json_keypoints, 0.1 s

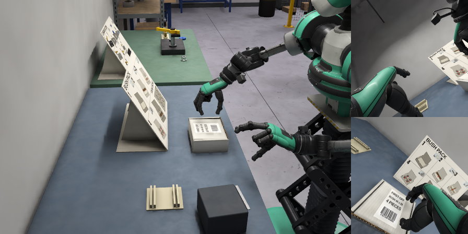R 498 -48 114, 6 -1 -100, 100 -1 6, 47, tips 15 10 124, 24 72 125, 6 73 125, -10 40 67, -21 39 59. L 423 237 140, 86 -14 -50, -49 7 -87, 96, tips 15 12 123, 24 -104 125, 6 -106 126, -10 -40 66, -22 -39 60. Base. Camera 712 1135 717, -6 -88 -47, -100 8 -1
{"right": {"points": [490.8, -47.4, 233.5, 464.5, -47.6, 111.7, 531.7, -48.5, 115.8], "thumb": [15.2, 10.4, 124.3], "index": [24.0, 72.1, 125.5], "middle": [6.1, 73.4, 125.5], "ring": [-9.8, 40.1, 66.5], "little": [-21.5, 39.1, 59.4]}, "left": {"points": [320.3, 253.9, 200.3, 394.3, 241.8, 90.1, 451.6, 233.1, 190.6], "thumb": [14.7, 12.1, 123.0], "index": [23.6, -103.7, 125.0], "middle": [6.4, -106.3, 125.7], "ring": [-9.6, -40.3, 65.8], "little": [-21.5, -38.9, 59.5]}, "base": [0.0, 0.0, 0.000]}

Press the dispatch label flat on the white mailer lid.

{"right": {"points": [495.6, -45.0, 209.3, 477.5, -44.7, 88.4, 523.9, -45.3, 90.4], "thumb": [15.2, 22.4, 124.3], "index": [24.0, 60.1, 125.5], "middle": [6.1, 61.4, 125.5], "ring": [-10.1, 40.2, 66.9], "little": [-21.3, 39.2, 59.4]}, "left": {"points": [320.2, 253.9, 200.3, 394.2, 241.8, 90.2, 451.5, 233.1, 190.7], "thumb": [14.8, 12.2, 123.4], "index": [23.7, -105.9, 124.8], "middle": [6.3, -106.5, 125.7], "ring": [-9.6, -40.3, 65.9], "little": [-21.4, -38.9, 59.6]}, "base": [0.2, 0.0, 0.000]}
